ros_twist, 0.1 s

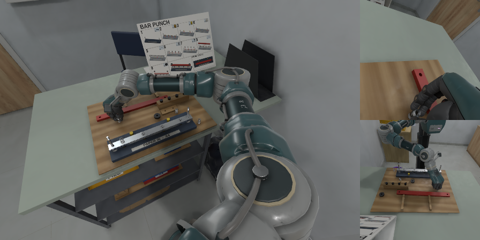R 607 -221 833, 0 0 -100, 94 34 0, 6, tips 15 36 125, 24 57 126, 6 56 126, -10 40 66, -21 39 59. Base. Camera 105 -62 1348, 43 -48 -76, -75 -67 0

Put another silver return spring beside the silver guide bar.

twist: {linear: {x: 0.000, y: 0.000, z: 0.000}, angular: {x: 0.00, y: 0.00, z: 0.00}}
gripper: {position: 0.000}
thumb: {thumb_x: 0.000, thumb_y: 0.013, thumb_z: -0.005}
index: {index_x: 0.000, index_y: 0.000, index_z: 0.000}
middle: {middle_x: 0.000, middle_y: 0.000, middle_z: 0.000}
ring: {ring_x: 0.000, ring_y: 0.000, ring_z: -0.010}
little: {little_x: -0.001, little_y: -0.002, little_z: -0.014}
cmd_vel: {linear: {x: 0.000, y: 0.000}, angular: {z: 0.00}}
